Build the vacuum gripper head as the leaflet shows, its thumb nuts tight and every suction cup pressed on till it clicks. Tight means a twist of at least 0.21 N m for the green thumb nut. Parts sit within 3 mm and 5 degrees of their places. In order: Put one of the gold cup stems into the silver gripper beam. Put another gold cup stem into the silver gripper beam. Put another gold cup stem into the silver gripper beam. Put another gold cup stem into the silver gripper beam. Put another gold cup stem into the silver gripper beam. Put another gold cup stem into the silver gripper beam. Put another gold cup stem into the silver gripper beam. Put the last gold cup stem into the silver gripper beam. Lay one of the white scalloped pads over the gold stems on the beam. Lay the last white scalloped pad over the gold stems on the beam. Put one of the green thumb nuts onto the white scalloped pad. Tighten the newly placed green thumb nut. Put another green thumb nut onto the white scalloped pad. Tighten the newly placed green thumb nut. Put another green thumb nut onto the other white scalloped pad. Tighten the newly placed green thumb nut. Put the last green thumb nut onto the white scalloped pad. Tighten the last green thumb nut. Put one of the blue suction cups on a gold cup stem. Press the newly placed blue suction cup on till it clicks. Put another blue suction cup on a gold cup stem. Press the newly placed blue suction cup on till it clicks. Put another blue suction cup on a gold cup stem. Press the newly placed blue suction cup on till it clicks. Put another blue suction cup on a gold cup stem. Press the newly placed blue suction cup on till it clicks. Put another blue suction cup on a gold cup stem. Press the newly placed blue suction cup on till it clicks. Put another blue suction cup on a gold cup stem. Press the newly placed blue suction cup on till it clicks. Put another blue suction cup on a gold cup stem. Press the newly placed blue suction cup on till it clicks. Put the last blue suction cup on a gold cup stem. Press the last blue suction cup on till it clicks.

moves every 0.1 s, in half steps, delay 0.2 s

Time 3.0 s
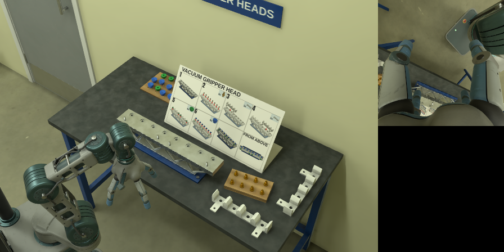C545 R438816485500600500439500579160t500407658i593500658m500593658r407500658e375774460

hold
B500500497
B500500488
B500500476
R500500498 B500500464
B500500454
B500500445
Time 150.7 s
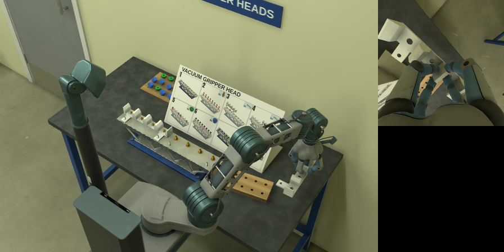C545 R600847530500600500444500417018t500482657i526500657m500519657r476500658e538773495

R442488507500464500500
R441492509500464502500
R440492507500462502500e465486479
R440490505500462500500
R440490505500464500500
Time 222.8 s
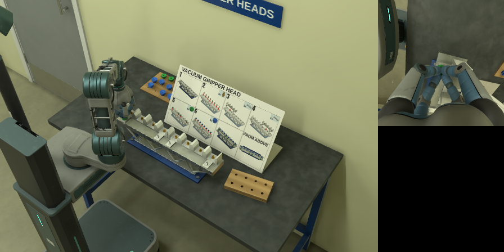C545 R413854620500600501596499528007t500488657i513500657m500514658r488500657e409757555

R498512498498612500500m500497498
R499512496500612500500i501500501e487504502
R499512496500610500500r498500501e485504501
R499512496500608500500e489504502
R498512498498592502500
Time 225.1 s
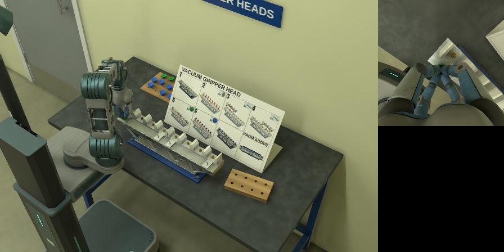C545 R413854620500600500582500443007t500487658i514500658m500513657r486500658e408757555

R500500502500390500500
R500500500500392500500
R500500500500392500500
R500502500498390500500
R500500502500390500500e498502502
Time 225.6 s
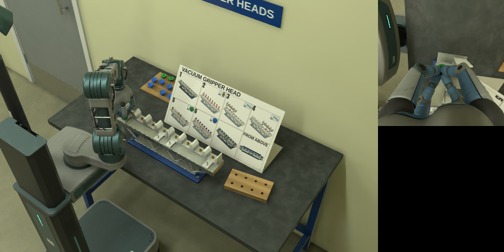C545 R413854620500600500593500538007t500487658i513500658m500513657r487500658e410757555

R500500500500390500500
R498500498500390500500
R500500500500390500500
R502500502500392500500
R500500500500392498500
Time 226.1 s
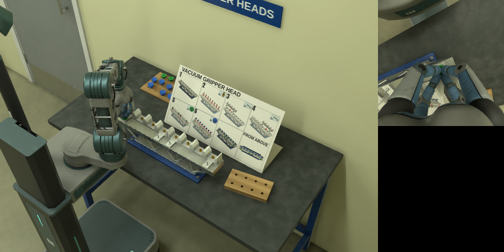C545 R413854619500600500528500596007t500487658i513500658m500513657r487500658e410757555

R500500500500390498500
R500500500498390500500
R500500500498390500500
R500500500500390500500
R500500500500390500500
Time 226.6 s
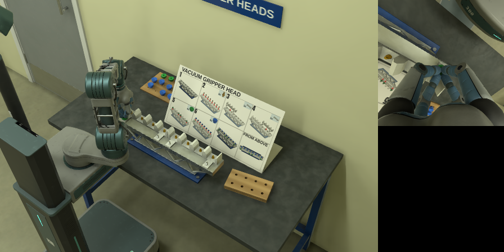C545 R413854620500600500428500569007t500487658i513500658m500513657r487500658e411756555

R500500500500392500500
R500500500500392500500
R500500500500390500500
R500500500500390498500
R500500500500390498500
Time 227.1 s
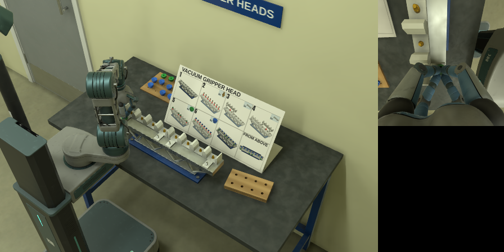C545 R413854620500600500403500478007t500487658i513500658m500513657r487500658e412757555

R500500500500402500500
R500500500500420500500
R500502500500448500500
R500506500500476500500
R500510500
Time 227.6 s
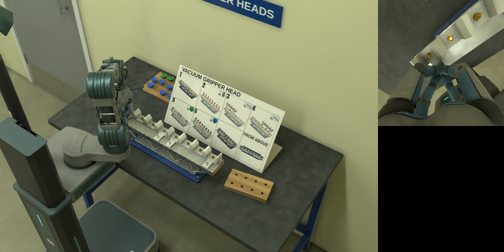C545 R413854620500600500453500412007t500487658i513500658m500513657r487500658e412757555

R500512500
R500512500500514500500
R500512500500538500500
R500512500500566500500r501500499
R500512500500590500500
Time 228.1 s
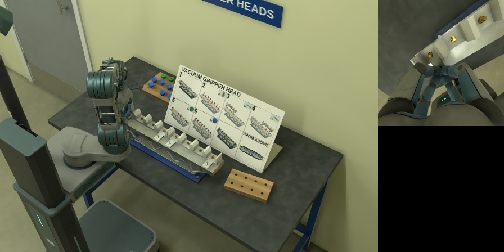C545 R413855620500600500452500412006t500488657i513500657m500513657r486500658e412757556

R500512500500604502500
R500512498500610502500
R500512498500612502500t500499501
R500512498500612502500t500498501r502500499e492498509
R500512498500612502500i500500501e490498508
